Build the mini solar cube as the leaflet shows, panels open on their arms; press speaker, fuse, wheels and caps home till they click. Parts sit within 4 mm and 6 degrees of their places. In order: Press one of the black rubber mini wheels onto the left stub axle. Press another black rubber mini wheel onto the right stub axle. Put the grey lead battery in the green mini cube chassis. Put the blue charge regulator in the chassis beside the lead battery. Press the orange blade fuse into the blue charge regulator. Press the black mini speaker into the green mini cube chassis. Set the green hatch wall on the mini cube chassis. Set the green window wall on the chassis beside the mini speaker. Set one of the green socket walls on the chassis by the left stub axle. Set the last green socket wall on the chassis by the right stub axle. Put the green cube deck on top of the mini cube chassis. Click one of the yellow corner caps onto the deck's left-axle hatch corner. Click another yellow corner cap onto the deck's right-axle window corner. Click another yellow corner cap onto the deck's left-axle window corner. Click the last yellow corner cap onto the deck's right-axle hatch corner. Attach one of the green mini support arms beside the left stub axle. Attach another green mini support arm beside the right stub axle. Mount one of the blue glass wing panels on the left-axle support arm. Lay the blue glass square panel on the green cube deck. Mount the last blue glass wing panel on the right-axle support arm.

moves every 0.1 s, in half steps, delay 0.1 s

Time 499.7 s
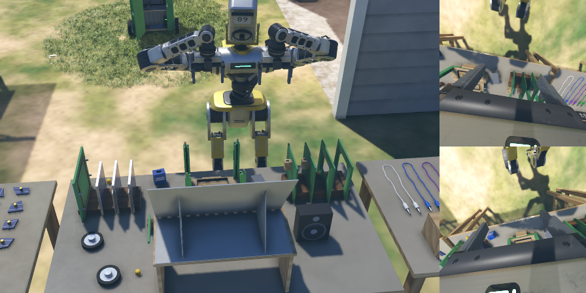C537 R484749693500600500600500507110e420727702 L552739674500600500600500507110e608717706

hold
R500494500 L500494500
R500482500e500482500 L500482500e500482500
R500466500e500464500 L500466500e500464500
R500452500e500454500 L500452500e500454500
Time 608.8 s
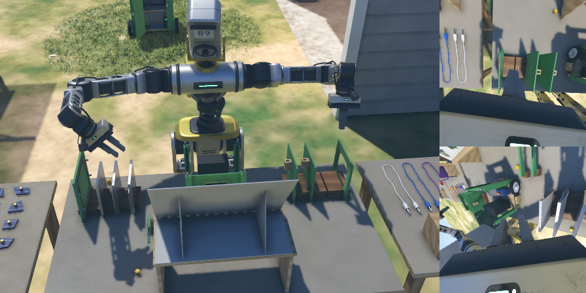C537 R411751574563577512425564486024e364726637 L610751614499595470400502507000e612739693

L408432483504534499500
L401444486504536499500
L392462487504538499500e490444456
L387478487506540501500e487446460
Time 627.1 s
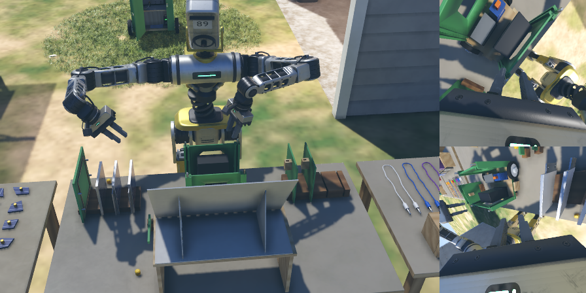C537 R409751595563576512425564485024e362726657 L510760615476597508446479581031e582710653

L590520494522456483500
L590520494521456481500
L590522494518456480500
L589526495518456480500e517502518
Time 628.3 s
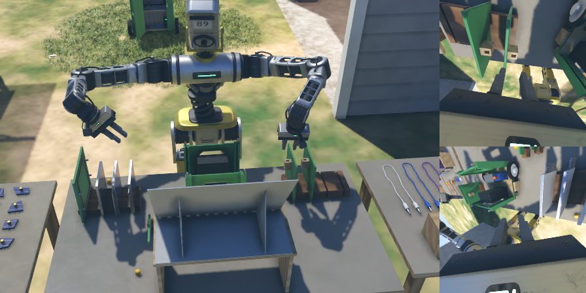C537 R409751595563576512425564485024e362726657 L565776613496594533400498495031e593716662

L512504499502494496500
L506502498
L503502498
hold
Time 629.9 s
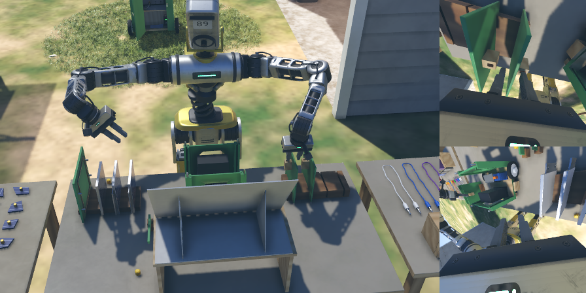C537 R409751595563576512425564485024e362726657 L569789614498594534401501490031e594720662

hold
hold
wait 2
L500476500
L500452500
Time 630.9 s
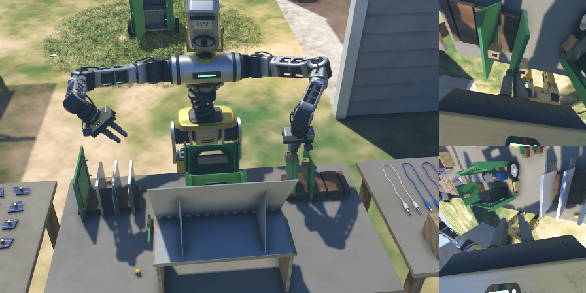C537 R409751595563576512425564485024e362726657 L569777614498595533400500492006e594716663

L477442494492544513500
L473444492489550512500
L472448490487554513500
L472450490487556513500e492478503
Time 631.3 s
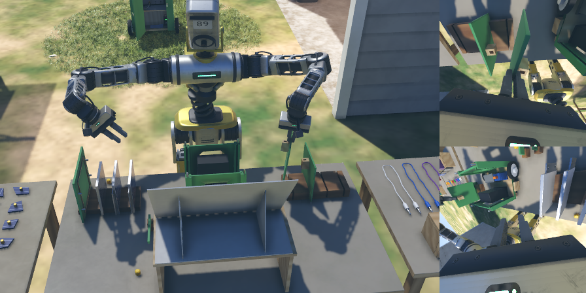C537 R409751595563576512425564485024e362726657 L564764612499596527403492523006e593712664

L470450491486556512500
L468450493487554509500
L468452493487554509500
L469454490488556508500
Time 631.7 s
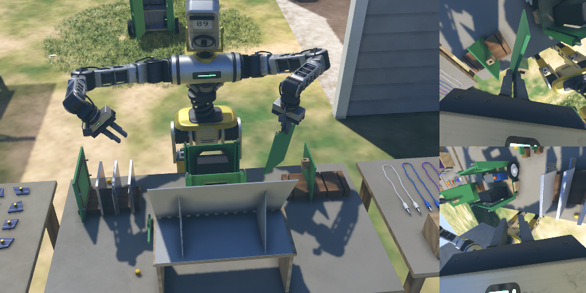C537 R409751595563577512425564485024e362726657 L558753611500599517422489562006e591708664

L466456489487556506500
L465460488488556503500
L463462489488556503500
L462464487488558503500
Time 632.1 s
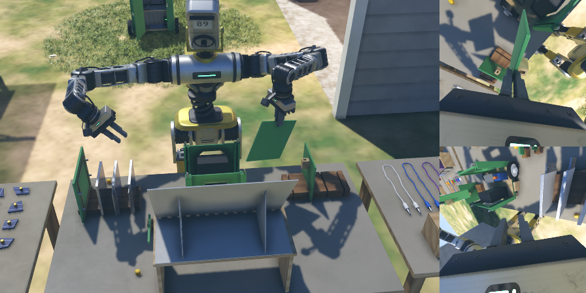C537 R409752595563577512425564485024e362726657 L550744608500600508455493589006e588705663

L460468488488558501500e482484491
L458470488487556499500e479480490
L455470487487556499500
L455474487488558496500
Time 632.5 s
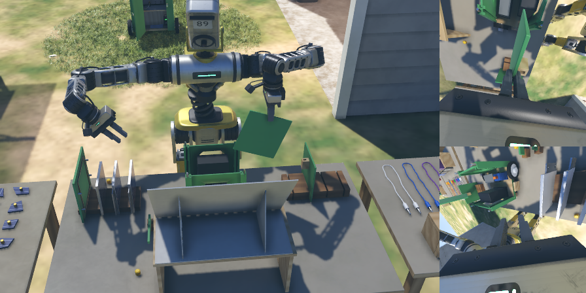C537 R409751595563577512425564485024e362726657 L542737606501600498497502600006e584702661

L455478487489558495500
L455478487488556493500
L458478488488556493500
L460478488487558492500
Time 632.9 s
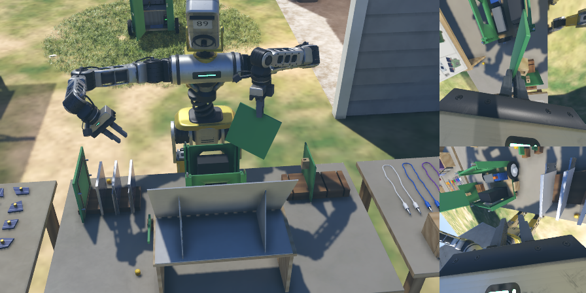C537 R409752595563577512425564485024e362726657 L532731603502599489540510591006e579700657

L465478485489556491500
L465480485489556488500e476488492
L468482485488556486500e478488493
L471484486488556486500e483492492
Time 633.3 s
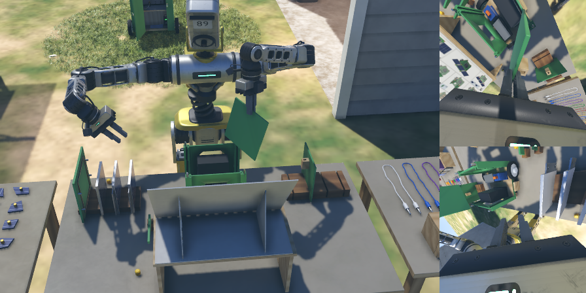C537 R409752595563577512425564485024e362726657 L524727600503598479575512565006e574698655

L474488486490556485500e484496491
L478494486490552482500e486498493
L484504487490544485500
L488516489492534488500
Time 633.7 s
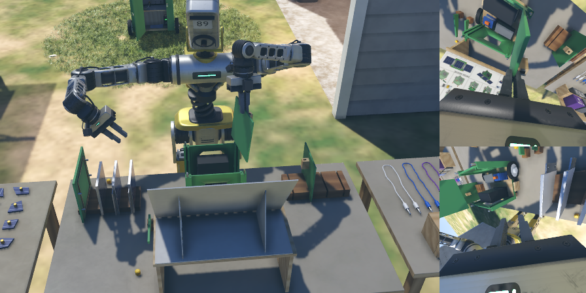C537 R409752595563577512425564485024e362726657 L518724596504595470596505529006e571697653

L494524495497520492500
L496526498501510497500
L497520499500504500500
L498510501
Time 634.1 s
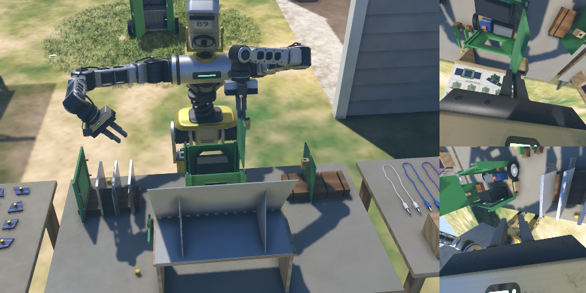C537 R409751595563576512425564485024e362726657 L516729595504594466599500511006e571699652

L499502503
L501500502
hold
hold
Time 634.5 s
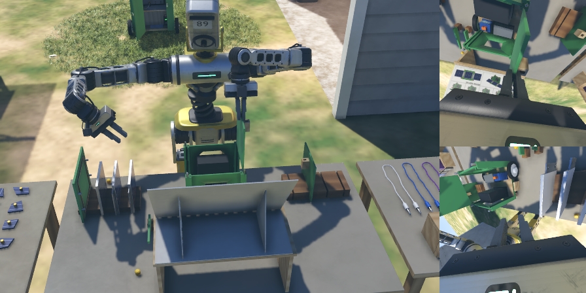C537 R409751595563576512425564485024e362726657 L516730595503594466599500511006e572700652

hold
L499500498504500499500
L499500496507500500500
L499506496
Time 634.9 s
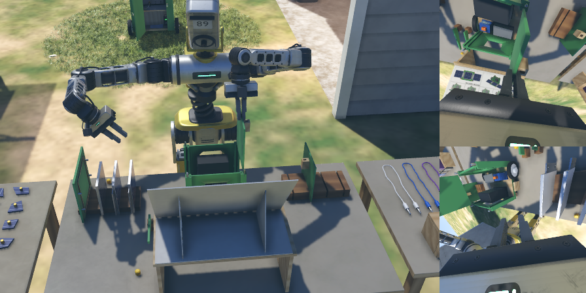C537 R409751595563577512425564485024e362726657 L516730595504595468599500511006e571700651

L501510497
L502510499
L502508499
L500506500499500498500
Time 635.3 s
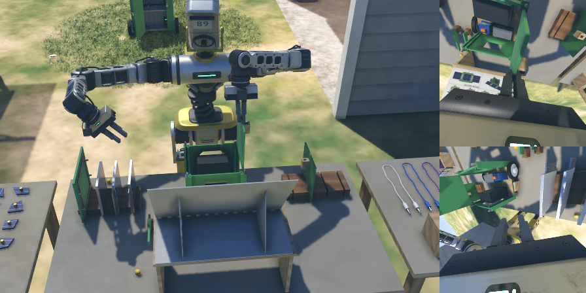C537 R409751595563577512425564485024e362726657 L516732594503595469599500511006e571701651

L498506501497500499500
L499506506496500501500
L498506508494500499500
L499504506
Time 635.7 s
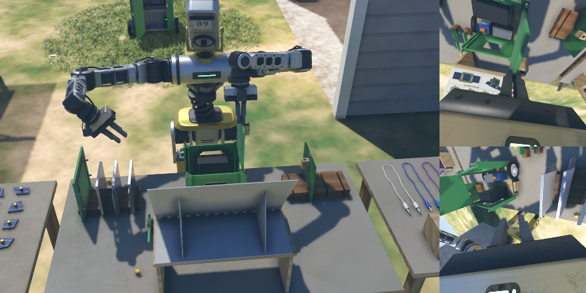C537 R409752595563576512425564485024e362726657 L516734595504594467599500511006e572701651

hold
hold
hold
L501524502
L501548502
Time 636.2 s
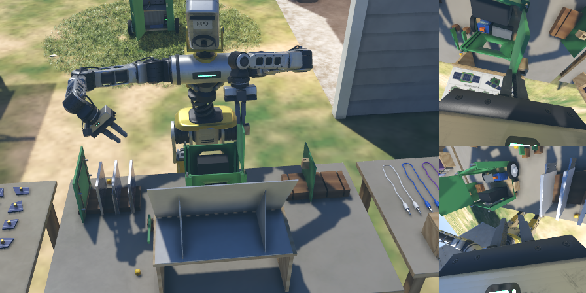C537 R409752595563576512425564485024e362726657 L516734595504594466599499511006e572701651

L500564500
L500570500
L501572502e514526495
L501572502e512524497
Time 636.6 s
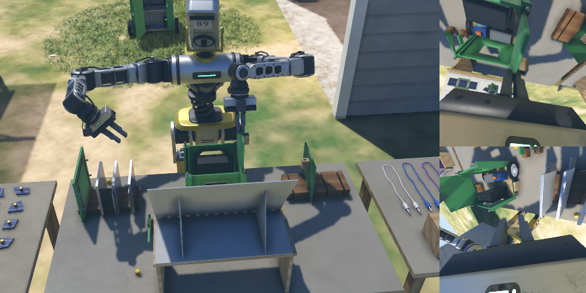C537 R409751595563576512425564485024e362726657 L516747595504594466599499511006e575707650

L502572499
L502572499
L501572497
L501568497
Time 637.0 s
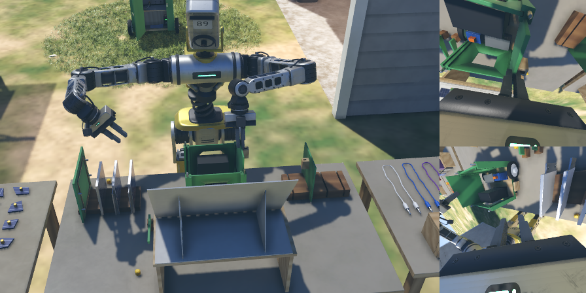C537 R409752595563576512425564485024e362726657 L516763595504594466599499511006e577713649

L502556499
L502540499
L502526499
L500514500
